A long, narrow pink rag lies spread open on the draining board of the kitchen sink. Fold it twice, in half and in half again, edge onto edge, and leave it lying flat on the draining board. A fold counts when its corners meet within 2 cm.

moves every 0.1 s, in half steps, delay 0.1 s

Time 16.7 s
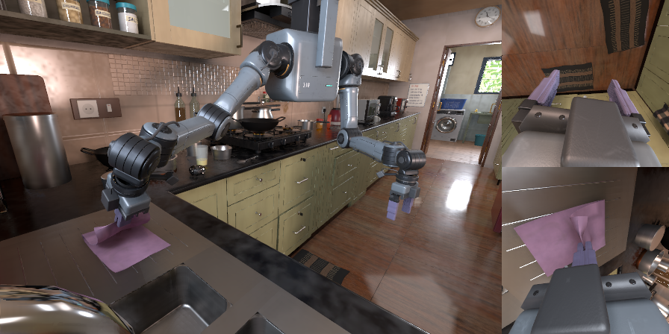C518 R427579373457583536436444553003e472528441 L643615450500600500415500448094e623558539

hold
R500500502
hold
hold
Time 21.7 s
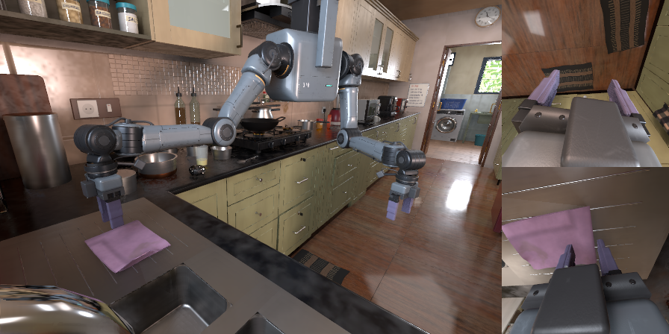C518 R413588385503600497423504564045e475537450 L642615450500600500415500448094e623558539

R500518500
hold
hold
hold
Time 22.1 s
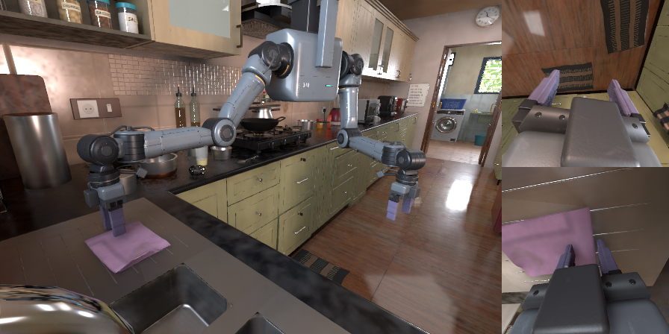C518 R413593385503600497423504564045e475538451 L643615450500600500415500448094e623558539

R500502500
R500506500
R500506500
R500506500
R500508500
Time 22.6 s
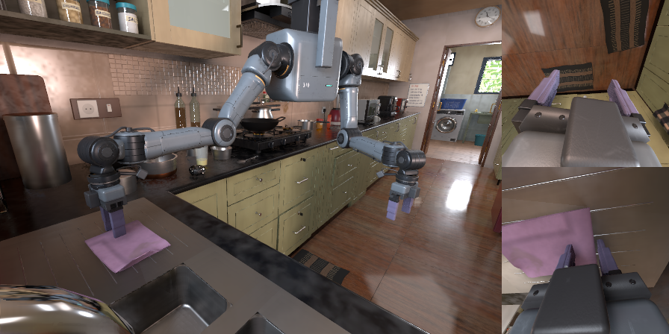C518 R413594385503600497423504564044e475538451 L643615450500600500415500448094e623558539

hold
R500508500500500500500
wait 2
R500508500500500500460
R500508500500500500460
R500508500500500500460
hold
R500508500500498500460
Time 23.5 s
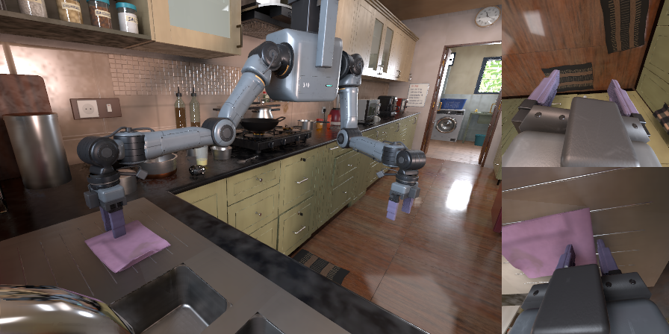C518 R413594385503600498424504564043e474538451 L643615450500600500415500448094e623558539

R502508502500500500490
R503508505500500500493
R503510505500500500495
hold
